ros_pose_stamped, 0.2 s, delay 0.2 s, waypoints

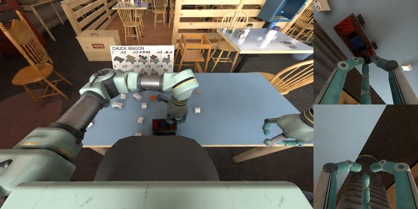R 251 -459 860, 0 0 -100, -100 0 0, 24, tips 0 -20 132, 18 10 132, -17 10 133. L 362 -90 823, 1 -1 -100, 100 0 1, 16, tips 0 22 151, 10 -7 147, -11 -7 147. Base. Head 0 52. Camera 99 -3 1282, 62 0 -79, 0 -100 0
right_pose: {position: {x: 0.2512, y: -0.4587, z: 0.8600}, orientation: {x: -0.706, y: 0.708, z: 0.001, w: 0.002}}
right_gripper: {position: 0.0241}
right_thumb: {thumb_x: 0.0000, thumb_y: -0.0199, thumb_z: 0.1323}
right_index: {index_x: 0.0175, index_y: 0.0102, index_z: 0.1323}
right_middle: {middle_x: -0.0174, middle_y: 0.0101, middle_z: 0.1327}
left_pose: {position: {x: 0.3623, y: -0.0900, z: 0.8228}, orientation: {x: 0.708, y: 0.706, z: -0.001, w: 0.005}}
left_gripper: {position: 0.0156}
left_thumb: {thumb_x: 0.0000, thumb_y: 0.0223, thumb_z: 0.1510}
left_index: {index_x: 0.0102, index_y: -0.0068, index_z: 0.1473}
left_middle: {middle_x: -0.0106, middle_y: -0.0071, middle_z: 0.1474}
base: {forward: 0.0000, left: 0.0000, turn_left: 0.000}
head: {pan: -0.001, tilt: 0.901}

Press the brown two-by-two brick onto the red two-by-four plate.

right_pose: {position: {x: 0.2508, y: -0.4583, z: 0.8603}, orientation: {x: -0.709, y: 0.705, z: -0.001, w: 0.001}}
right_gripper: {position: 0.0244}
right_thumb: {thumb_x: 0.0000, thumb_y: -0.0197, thumb_z: 0.1322}
right_index: {index_x: 0.0173, index_y: 0.0107, index_z: 0.1326}
right_middle: {middle_x: -0.0170, middle_y: 0.0097, middle_z: 0.1320}
left_pose: {position: {x: 0.3612, y: -0.0889, z: 0.8287}, orientation: {x: 0.708, y: 0.706, z: 0.001, w: 0.000}}
left_gripper: {position: 0.0214}
left_thumb: {thumb_x: 0.0000, thumb_y: 0.0126, thumb_z: 0.1468}
left_index: {index_x: 0.0169, index_y: -0.0093, index_z: 0.1494}
left_middle: {middle_x: -0.0194, middle_y: -0.0112, middle_z: 0.1514}
base: {forward: -0.0001, left: 0.0000, turn_left: 0.000}
head: {pan: 0.002, tilt: 0.900}
